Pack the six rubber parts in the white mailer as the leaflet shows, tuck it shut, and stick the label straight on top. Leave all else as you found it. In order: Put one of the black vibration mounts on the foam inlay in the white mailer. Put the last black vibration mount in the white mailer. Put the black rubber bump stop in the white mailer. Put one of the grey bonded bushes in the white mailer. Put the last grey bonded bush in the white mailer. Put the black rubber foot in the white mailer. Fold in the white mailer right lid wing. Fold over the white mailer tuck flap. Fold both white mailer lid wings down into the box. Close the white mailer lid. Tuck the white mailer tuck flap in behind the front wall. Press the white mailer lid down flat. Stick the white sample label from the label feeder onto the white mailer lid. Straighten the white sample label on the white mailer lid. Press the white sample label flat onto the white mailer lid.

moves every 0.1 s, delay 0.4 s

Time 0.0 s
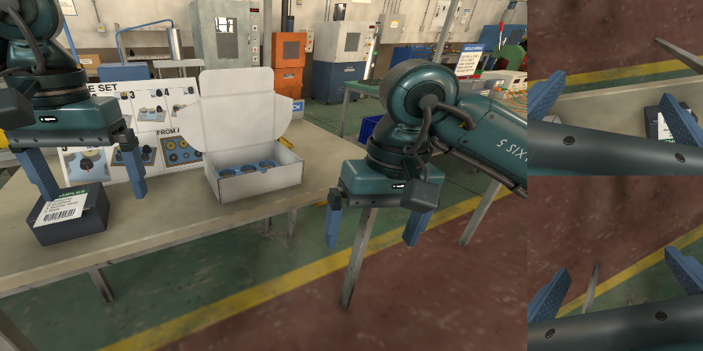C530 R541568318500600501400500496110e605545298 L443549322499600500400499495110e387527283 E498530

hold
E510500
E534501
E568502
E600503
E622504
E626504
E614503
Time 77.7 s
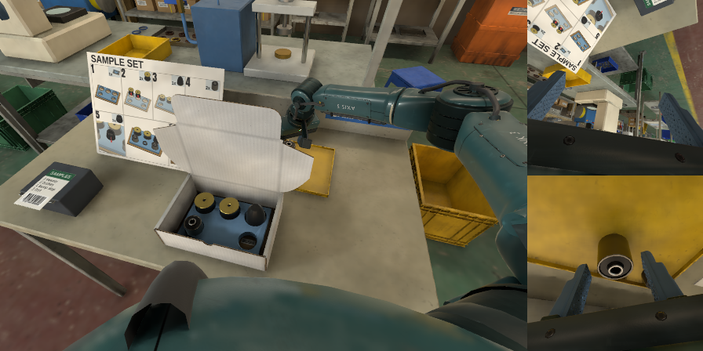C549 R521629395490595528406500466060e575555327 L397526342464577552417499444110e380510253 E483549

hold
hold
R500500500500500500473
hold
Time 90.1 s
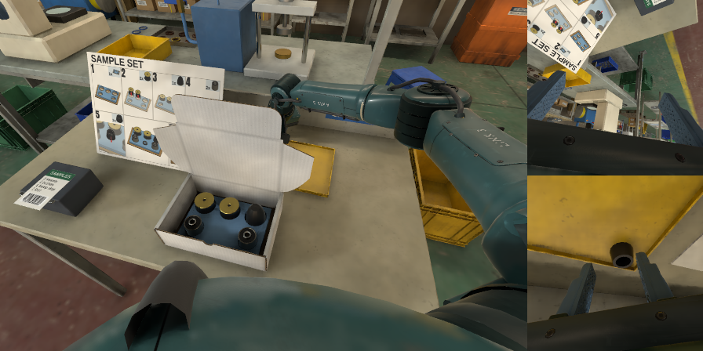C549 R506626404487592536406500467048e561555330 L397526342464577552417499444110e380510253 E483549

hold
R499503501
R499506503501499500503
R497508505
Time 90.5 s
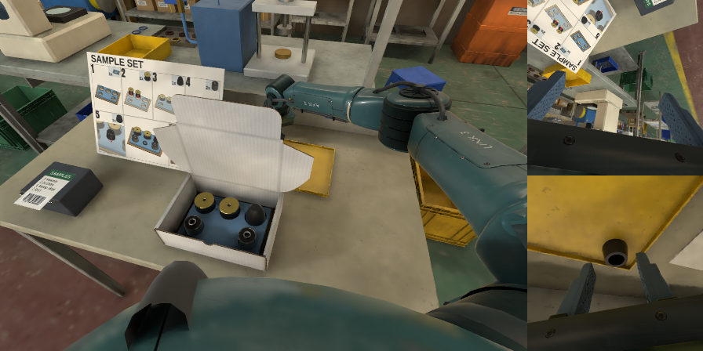C549 R505626405487592537406500467048e558556330 L397526342464577552417499445110e380510253 E483549

R497510507
R496511507500500500495
R497512506
R498510504501500499500
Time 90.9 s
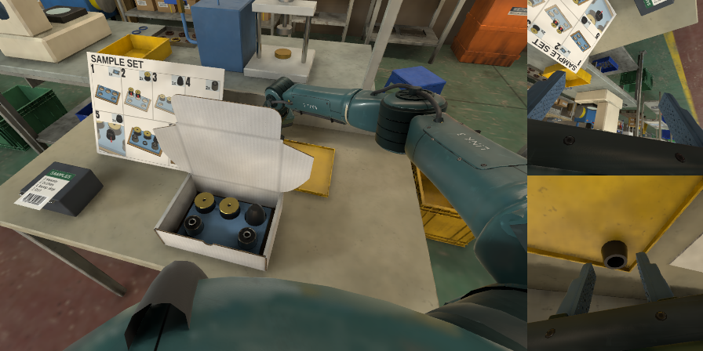C549 R504629406486592537406500466051e556557329 L397526342464577552417499445110e380510253 E483549

R498507503
R499503502
hold
hold
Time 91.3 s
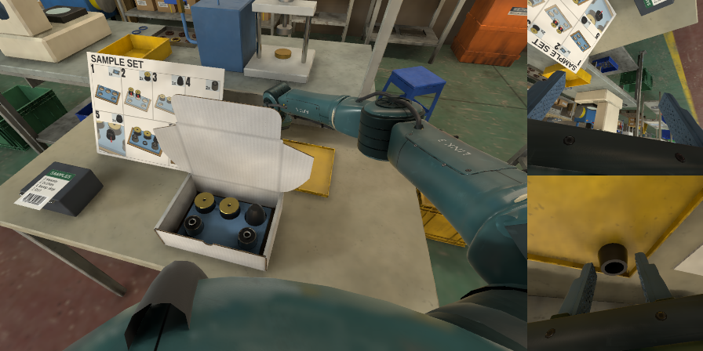C549 R503633408487592537406500466046e549560328 L397526342464577552417499444110e380510253 E483549

R501500500500500500479
hold
hold
hold
hold
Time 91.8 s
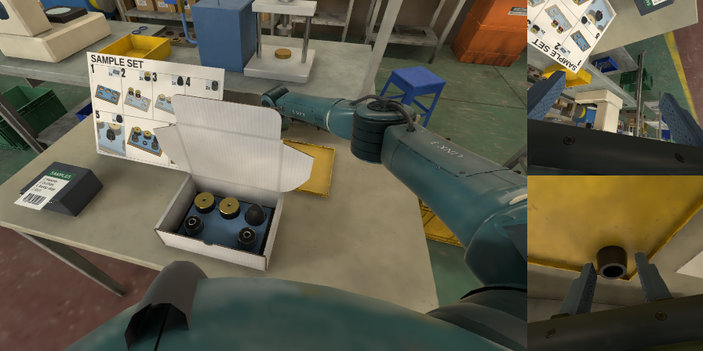C549 R502634409487592538406501466046e547561328 L397526342464577552417499445110e380510253 E483549

hold
R501493498500500500490
R502485496
R505476493499501500500
R508473488
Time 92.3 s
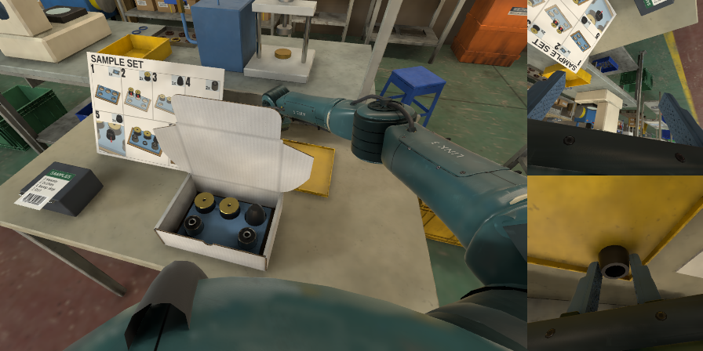C549 R503634409487592538406501466033e547561328 L397526342464577552417499445110e380510253 E483549

R515474483499501501500
R522478479
R527482477500501500500
R528484477500501500500
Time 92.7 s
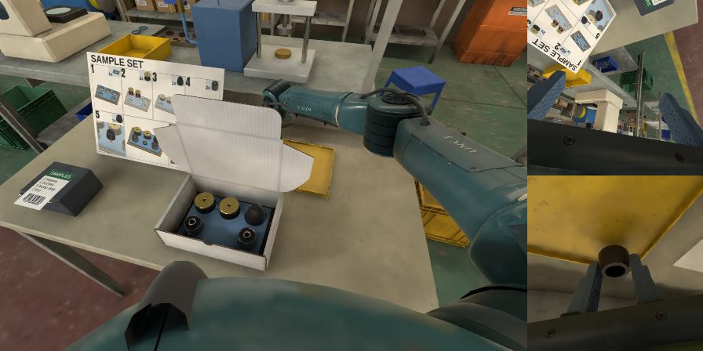C549 R504627407487592538406501467033e557555330 L397526342464577552417499445110e380510253 E483549

R529485476499502500500
R530485476
R530485476499501500500
R530484476500501500500e535487484
